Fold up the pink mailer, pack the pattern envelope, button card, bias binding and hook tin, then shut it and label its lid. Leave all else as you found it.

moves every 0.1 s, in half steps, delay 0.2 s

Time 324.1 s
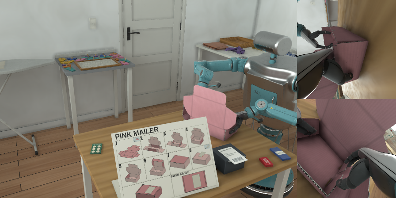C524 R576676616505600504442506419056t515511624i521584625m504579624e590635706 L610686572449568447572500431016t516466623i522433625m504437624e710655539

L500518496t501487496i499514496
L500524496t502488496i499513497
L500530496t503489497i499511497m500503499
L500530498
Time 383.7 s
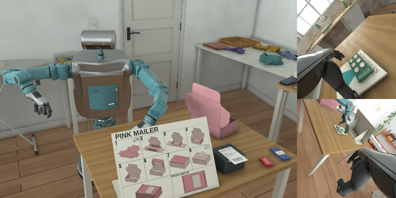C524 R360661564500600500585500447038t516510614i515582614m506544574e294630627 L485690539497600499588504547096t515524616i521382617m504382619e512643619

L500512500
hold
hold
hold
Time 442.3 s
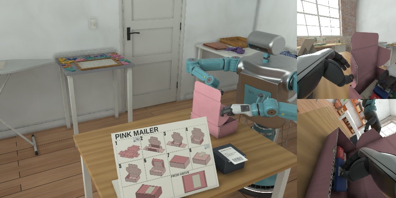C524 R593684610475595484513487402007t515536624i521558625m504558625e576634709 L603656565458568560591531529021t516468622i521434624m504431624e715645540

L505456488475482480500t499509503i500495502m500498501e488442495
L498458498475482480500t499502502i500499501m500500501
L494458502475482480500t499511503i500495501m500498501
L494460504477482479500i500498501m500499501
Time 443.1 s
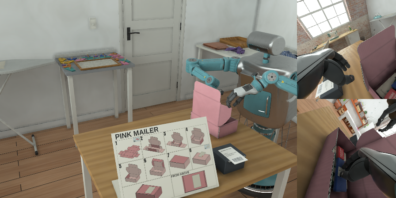C524 R593684610475595484513486402008t516536625i521558625m504558625e575634709 L605638560470593522588519543025t515473624i521433625m504433625e708624539

L483468521475484480500
Rt504496500 L480472525477484481500
L480476527479486483500
L487486519487490489500
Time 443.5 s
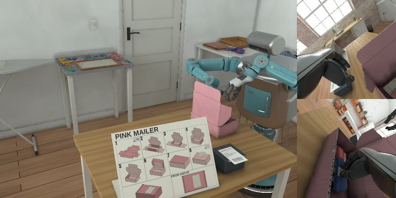C524 R593684610475595484513486402008t515536625i521558625m504558625e575634709 L603631564482598501585515551026t515474624i521433625m504433625e696613544

L494496506494496496500
L500500498
hold
L496500500
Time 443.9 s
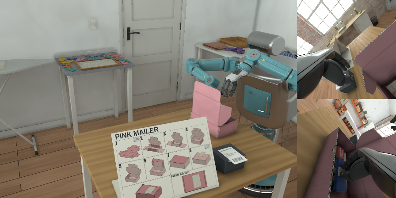C524 R593684610475595484513486402008t515535624i521558625m504558625e575634709 L601628567489599492582514555026t515474624i521433625m504433625e688607550

Rt503496501 L482502493
L467502492e485494511
L463502510
L466500534
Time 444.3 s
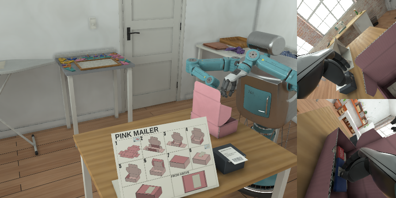C524 R593684610475595484513486402008t515535624i521558625m504558625e575634709 L599628566489599492582514555026t515474624i521433625m504433625e687607550

L467502546
L467502546
L474500534
L483500521
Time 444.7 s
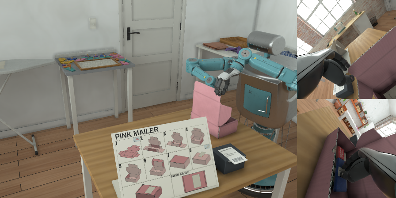C524 R593684610475595484513486402008t515535624i521558625m504558625e576634709 L591628573489599492582514555026t515474624i521433625m504433625e680605555

hold
L498502502
hold
hold
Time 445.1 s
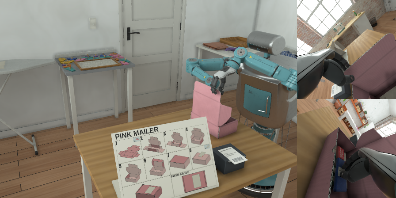C524 R593684610475595484513486402008t515535624i521558625m504558625e576634709 L589628577488599492582514555026t515474624i521433625m504433625e676605559

Rt503497502 Lt500497500i500503500m500503500
Lt500495500i500505500m500505500
Lt500495500i500505500m500505500
Lt500495500i500506500m500505500
Lt500496500i500505500m500505500
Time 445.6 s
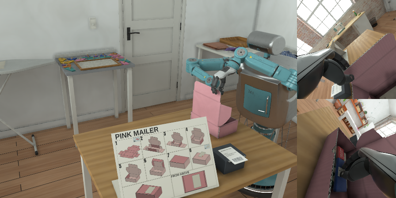C524 R593684610475595484513486402008t515536625i521558625m504558625e576634709 L589628577488599492582514555019t515471624i521436626m504436625e676605559

Lt500496500i500506500m500505500
Lt500496500i500506500m500506500
Rt503496500 Lt500496500i500506500m500506500
Lt500496500i500506500m500506500
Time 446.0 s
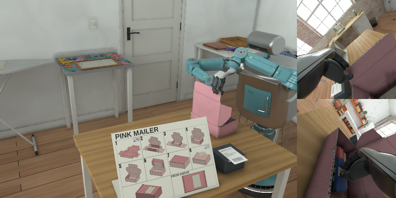C524 R593684610475595484513486402008t515536625i521558625m504558625e576634709 L589628577488599492582514555008t515466624i521443626m504442626e676605559

Lt500496500m500505499
Lt500499500m500501499
Lt501490497i499508497m500503498
Lt502481492i499513494m501506497
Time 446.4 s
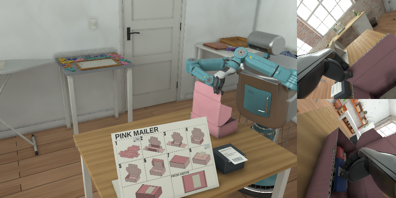C524 R593684610475595484513486402008t515535624i521558625m504558625e576634709 L589628577488599492582514555000t515463625i521448626m504447626e676605559

Lt503474488i498517491m501508495
L500500500500502502500m501508496
L513500509493502512500i497518492m500509496
L525502520484500525500i495517492
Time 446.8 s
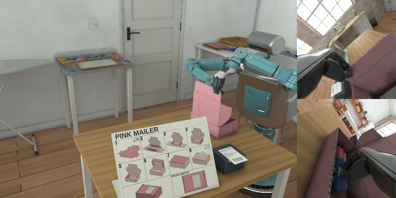C524 R593684610475595484513486402008t515535624i521558625m504558625e576634709 L589629577488599492582514555000t516461624i523449625m505448625e676605559

L536506528478500529500i495518492e536496476
L540510527478500531500e531500480
L536514524480500531500
L529518520480500529500
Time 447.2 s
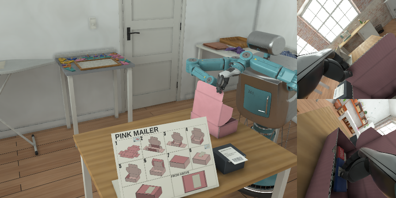C524 R593684610475595484513486402008t515535624i521558625m504558625e575634709 L594629581471594480578535551000t516460624i521449626m504448625e681605555

L523522517480500529500
Rt503496502 L519528513480500529500
L513532509480500529500e492518499
Rt504496502 L508536505480500527500e488524499
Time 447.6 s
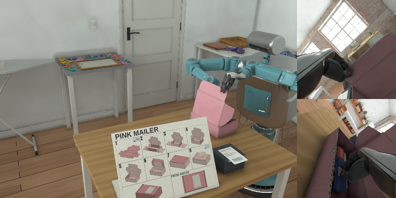C524 R593684610475595483513486402008t515535624i521558625m504558625e576634709 L600630585450580467567560544000t515460623i521448626m504448625e684607552

L504540502480500527500e482532501
Rt504496501 L500546500478498529500e474538504
L498548498478498529500e472538506
L496546496478500529500e473538510
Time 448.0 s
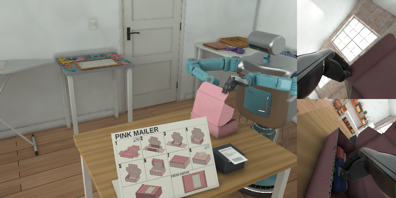C524 R593684610475595483513486402008t515536625i521558625m504558625e576634709 L602633586433560456550580533000t515459623i521448626m503447626e682611552

L494542494478500529500e473546512
L490538493478498529500e478564505
L487538491478498531500e486580501
L485538491478498529500e492580503
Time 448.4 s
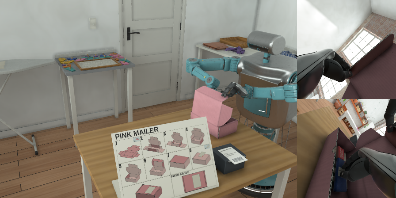C524 R593684610475595484513486402008t515536625i521558625m504558625e576634709 L602639586421534449528594519000t515460624i521448626m504447626e677619553

Rt504495501 L490530493485498517500e496552502
hold
L496510496500500498500
hold
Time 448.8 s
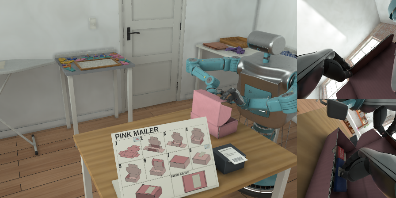C524 R593684610475595484513486402008t515535624i521558625m504558625e576634709 L600643585417513446510599507000t515461624i521448626m504447626e675633554

L494510496
L490516493496498502500
L485522491494498506500e498526504
Rt504496501 L488522493
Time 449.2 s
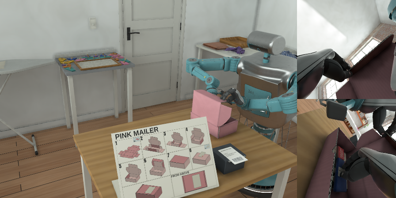C524 R593684610475595483513486402008t515535624i521558625m504558625e576634709 L600643585417512446510599507000t515461624i521448626m504447626e675633554

hold
hold
hold
R498496502t504489501i500506500m500506500 Lt501487496i499509497m501505498
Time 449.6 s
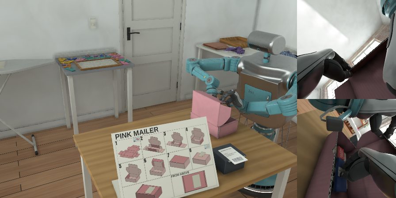C524 R593684610475595483513486402008t515535624i521558625m504558625e576634709 L599645584416507446506600505000t515461624i521448626m503447626e675637554

R498482502t503482500i500511500m500512500 L496508496t499500500i500501500m500501500
R498482502t502476499i500516500m500513500 L498496496507498486500t500501500i500499500m500499500e511502491
R502486504t498483499i500518500m500514500 L500480496513498477500t500501500i500496501m500498500e523500482
R507466516496504496500t497488500i500517500m500516501 L500472496516500473500t500501499i500497500m500498499e527498480
R512438533490506493500m500514500 L502468494518500471500t500502500i500494501m500497500e527494482
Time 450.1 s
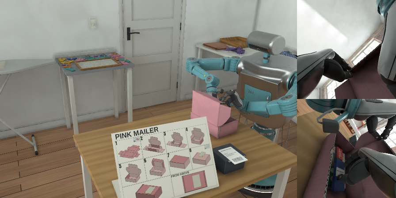C524 R593682610476596484513487402034t518520625i521568625m504568625e576632710 L599645584417511446509599507002t515463625i521447626m504446626e676637554

R509424553487508489500 L505466490520498471500t500508500i500489499m500491500
R498424566485510485500t499500500 L509466483520498469500t500513500i500482497m500488499
R477444580484510477500m500501500 L512466475520500469500t500517500i500477494m500488499
R458464591484508473500e537498634 L516466465520500469500t500518500i500478496m500487499
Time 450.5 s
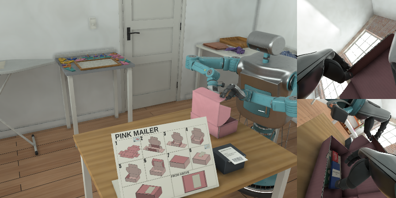C524 R595670617479595479508480402062t516508625i521585625m504585625e576629718 L600639583422535448529594520009t515466624i521442628m504442626e681635550

R444478596484506471500e551504635 L521472455520500469500t500519500i500484500m501485500
R440482594484504469500 L525482446520502471500t500512500i500492502m501485500
R431480581486504467500 L521492449518510473500t500506500i500498502
R424476559490500467500 L511500457516518475500
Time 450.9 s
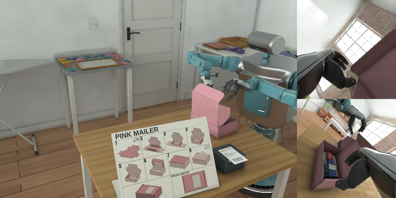C524 R588661635495595468498468405062t515508625i521585625m504586625e583628745 L603633576433559455549581532050t515486624i521417623m504425625e690627545

R422470503498492472500 L504504466515524477500i500501501
R425466449507484478500 L500506474515528479500e561486488
R431466418513480481500 L496510476515530483500
R436466412515480483500e447480359 L493512480513530485500
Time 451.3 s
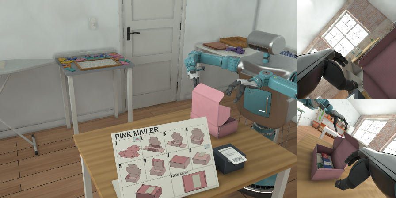C524 R574655646516591461490462408062t515508625i521585625m504586625e589630754 L607633568442576470568565534062t515492624i521414625m505415625e705624540

R446466409513482485500e462474352 L491512485511532485500
R460470410511484487500e478474353 L491512487511532485500
R491482426507490491500 L491512487513532487500
R517494447504496498500 L489512489513532487500
